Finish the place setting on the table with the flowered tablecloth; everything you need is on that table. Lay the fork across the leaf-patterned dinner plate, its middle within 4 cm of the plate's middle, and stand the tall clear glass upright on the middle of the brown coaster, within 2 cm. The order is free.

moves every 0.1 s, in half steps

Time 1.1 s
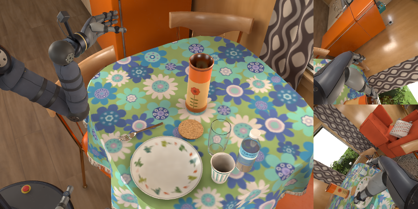C549 R455698343550511586586507449096t515488623i521606624m504606625r487607622l472604602e346733286 L468656477595504531532488406096t515512623i521394624m504394625r487393622l472396602e424731449

Lt500499500i500501500m500501500r500501500l500501500
L509508495500504502500t500496501i500505501m500505500r500505500l500503502e494506487
L524522484501508506500t500495501r500505500e483516480
L543538474504514512500t500494501i500504501m500501500r500504500l500502502
L558548465506520515500t500498500i500501500m500502500
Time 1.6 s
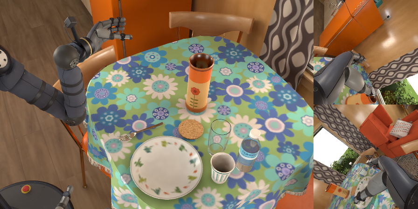C549 R455698343550511586586507449096t515488623i521606624m504606625r487607622l472604602e346733286 L475662473597509524525491404092t515506624i521400625m504398625r488399622l472399604e421734446

L567558460505524518500
L571560457505524520500e476518499
L573560457505526520500t500501500e482512519
L573562457505526520500e487508524
L573562457505526520500e492506513
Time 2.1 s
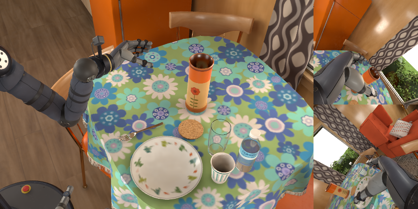C549 R455698343550511586586507449096t515488623i521606624m504606625r487607622l472604602e346733286 L494679461597526503503498400093t515507624i521400625m504400625r488399622l472399604e415738448

L573562457507526519500e497502505
L574560455507526519500e500498502
L574560455505526520500e507494503
L573560457505526520500e512492502
L573560457505526520500e516488502
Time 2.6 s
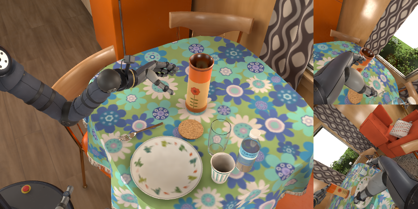C549 R455698343550511586586507449096t515488623i521606624m504606625r487607622l472604602e346734286 L514696448588543482479502402093t515507624i521400625m504400625r488399622l472399604e416738449

L575560457507526519500e520484501
L575560457507524519500e524480501
L575560457505524520500
L575562459505524520500
L571562459504522516500
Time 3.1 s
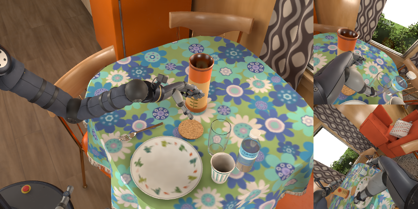C549 R455698343550511586586507449096t515488623i521606624m504606625r487607622l472604602e346733286 L532712437575558468460501408093t515507624i521400625m504400625r488399622l472399604e423732448

L565560462503516510500
L554552468503508506500
L539542478
L523524489
L508508497
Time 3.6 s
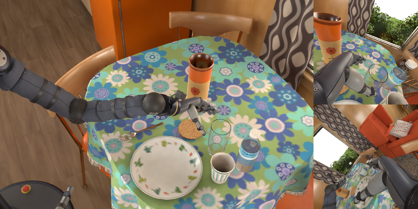C549 R455698343550511586586507449096t515488623i521606624m504606625r487607622l472604602e346733286 L544725430569562463453500412093t515507624i521400625m504400625r488399622l472399604e427728444

L500500500
hold
hold
L505506495
L512518486
L519528479
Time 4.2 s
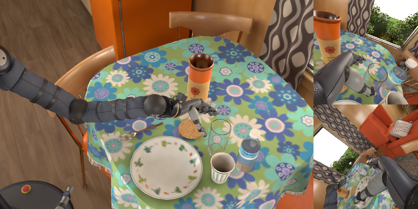C549 R455698343550511586586507449096t515488623i521606624m504606625r487607622l472604602e346733286 L545727428569562463453500412093t515507624i521400625m504400625r488399622l472399604e428728443

L525536478e512488498
L524534482e516484510
L521530491e513486508
L513518494
hold
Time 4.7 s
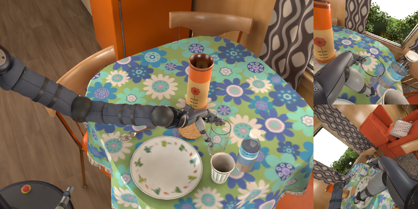C549 R455698343550511586586507449096t515488623i521606624m504606625r487607622l472604602e346734286 L551735424569562463453500412093t515507624i521400625m504400625r488399622l472399604e431724443

hold
L500500500t500499500i500501500m500501500r500501500l500497499
Lt500489500i500510500m500509500r500509500l500503502
Lt500487500i500513500m500512500r500512500l501507503
Lt500488500i500512500m500512500r500512500l501510505
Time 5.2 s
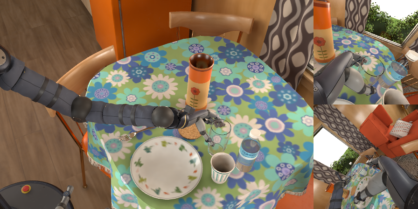C549 R455698343550511586586507449096t515488623i521606624m504606625r487607622l472604602e347733286 L551735424569562463453500412080t515501624i521406625m504405625r488404622l472401605e431724443

Lt500489500i500499500m500512500r500512500l500512503
Lt500497500i500501500m500499500r500505500l500506501
Lt500491500i500505500m500499500r500501500
Lt500485499i500509500m500502499
Lt500483499i500509500m500504499
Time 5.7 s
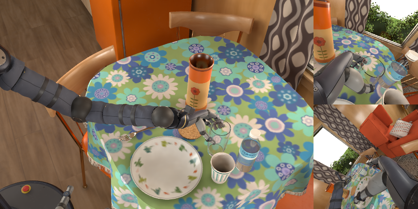C549 R455698343550511586586507449096t515488623i521606624m504606625r487607622l472604602e346733286 L551735424569562463453500412067t515493624i521411625m504411625r488416622l473413609e431724443

Lt501482499i500512500m500507499r500502500l500503500
Lm500508500r500503500
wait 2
L498482500
L498462502
L495448507
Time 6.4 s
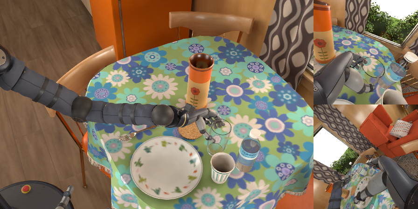C549 R455698343550511586586507449096t515488623i521606624m504606625r487607622l472604602e346734286 L551732424569562463453500412064t514492624i521412625m504413626r488418622l473416609e431724443

L491448509
L491466507
hold
hold
hold
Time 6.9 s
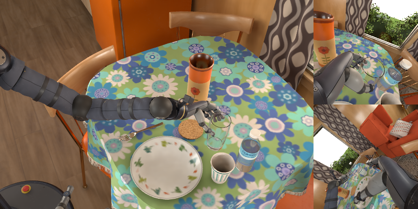C549 R455698343550511586586507449096t515488623i521606624m504606625r487607622l472604602e346733286 L550725426569562463453500412064t514492624i521412625m504413626r488418622l473416609e432723444

L484496516500496500500
L467494535500492500500
L451496554500488498500t503482499i499512500m501505499
L441498565500486498500e462536542
L436504572500484500500e456536545
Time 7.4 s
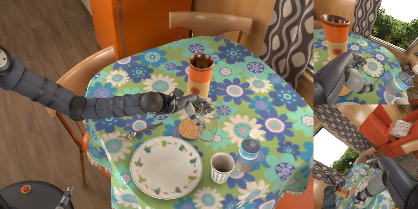C549 R455698343550511586586507449096t515488623i521606624m504606625r487607622l472604602e346733286 L542725434572562468459500409064t515492624i521412625m504413625r488418622l473416609e425730450

L435510570500484500500e453534541
L445522556500488500500
L461530540500494500500
L481530521
L493524507
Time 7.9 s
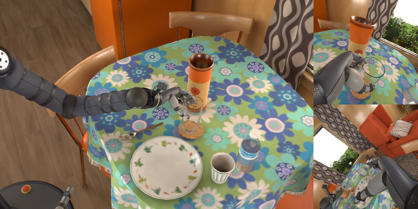C549 R455698343550511586586507449096t515488623i521606624m504606625r487607622l472604602e346733286 L528731449574562475469500405064t515492625i521412625m504413625r488418622l473416609e415737458

L498512502
hold
hold
L500500500t502486499i499509500m500504500
Lt501495500i500503500m500501500
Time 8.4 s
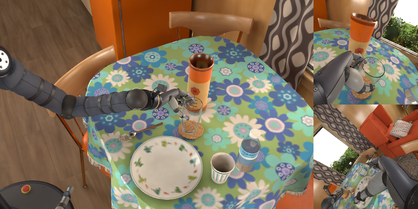C549 R455698343550511586586507449096t515488623i521606624m504606625r487607622l472604602e346733286 L529733450575562476469500405065t515492625i521412625m504413625r488418622l473416609e414738458

Lt500501500i500499500m500499500r500499500l500499500
Lt500502500i500498500m500498500r500497500l500497500
Lt500503500i500497500m500497500r500496500
Lt500504500i500496500m500496500r500495500l500496500
Lt500513500i500489500m500489500r500484500l500489497
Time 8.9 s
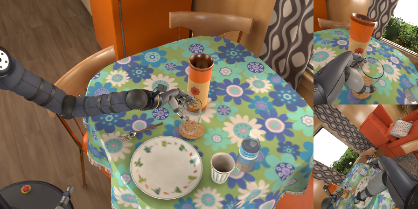C549 R455698343550511586586507449096t515488623i521606624m504606625r487607622l472604602e346733286 L528733450575562476469500405072t515496625i521408625m504410625r487414622l473412609e414738458

Li500491500r500485500l500489496
Li500495500l500492497
Ll500495498
L496498501
L480490505
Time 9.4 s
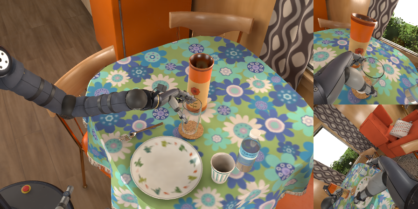C549 R455698343550511586586507449096t515488623i521606624m504606625r487607622l472604602e346733286 L528732450574562475469500405093t515508624i521399626m504400625r487399622l473400605e414738458

L462480514
L440474521
L430474522e460516532
L438482521e464512531
L454490515
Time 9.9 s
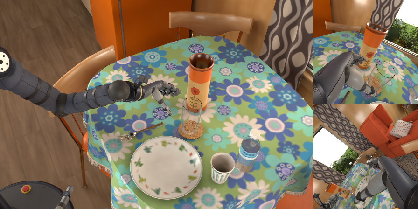C549 R455698343550511586586507449096t515488623i521606624m504606625r487607622l472604602e346733286 L512727455575562476469500405093t515507624i521399626m504400625r487399622l473400605e405741464

L475496508
hold
hold
hold
hold
Lt500501500i498499500m500514499r500508500l500501500
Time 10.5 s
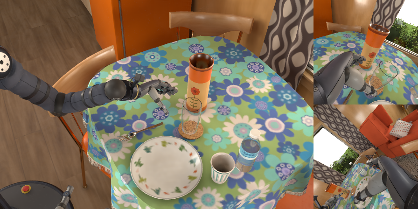C549 R455698343550511586586507449096t515488623i521606624m504606625r487607622l472604602e346733286 L511727455575562476469500405093t515507624i521399626m504400625r487399622l473400605e403742465

Lt500503499i496497499m501542484r500536493l501520505
Lt500504499i495496498m502552461r502556471l505549495
Lt500504499m502537454r503548449l507558468
Li498498499m502515467l504536451
Lm501503486l502511464
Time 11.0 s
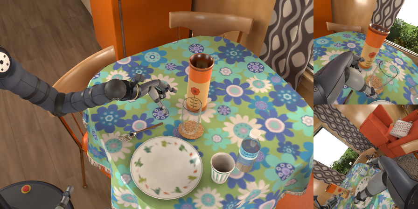C549 R455698343550511586586507449096t515488623i521606624m504606625r487607622l472604602e346733286 L511727455575562476469500405070t515512623i516398625m506456579r490460575l479463577e403742465

Ll500497486
Lr500499495l500499496
L492504497500494502500t500492502i500509501m500500499l500499497
L479512493499486506500t500484501i500512501
L465520485499478510500t500485500i500510500l500500499
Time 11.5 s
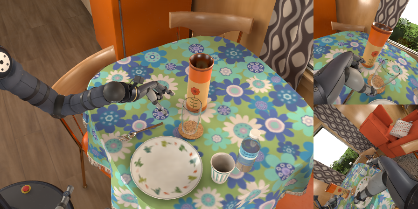C549 R455698343550511586586507449096t515488623i521606624m504606625r487607622l472604602e346733286 L508728455574563479473499404059t515505625i515405627m506456574r490460566l479461560e403743463

L455528480498470514500t500490496i500505498
L449532479499466518500t500492491i500507489
L449534479499466518500t500489483i500511482e499508454
L450536479499466518500t501490486i501510484e500506458
L450538479499464518500t501489491i501509492e497504454
